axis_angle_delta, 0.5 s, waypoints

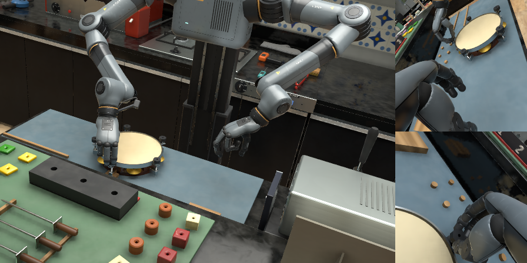R 594 -125 74, -1 1 -100, 91 41 -1, 8, tips 14 35 122, 25 62 124, 6 57 123, -14 42 57. L 455 223 142, 0 0 -100, -45 89 1, 55, tips 16 -11 123, 27 -83 125, 6 -83 125, -13 -40 66. Base. Camera 1590 374 815, -85 -20 -48, -30 94 14

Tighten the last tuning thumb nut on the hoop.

right position: 0.0 0.0 0.0; rotation: -0.04 -0.55 0.84 0.1; gripper: 0.0; thumb: 0.9 2.5 -1.0; index: -0.1 -1.6 -0.6; middle: 0.0 -0.8 -0.4; ring: 0.0 0.0 0.0
left position: 0.0 0.1 0.0; gripper: 5.6; thumb: 0.0 0.0 0.0; index: 0.0 0.0 0.0; middle: 0.0 0.0 0.0; ring: 0.0 0.0 0.0
base: 0.0 0.0 0.0
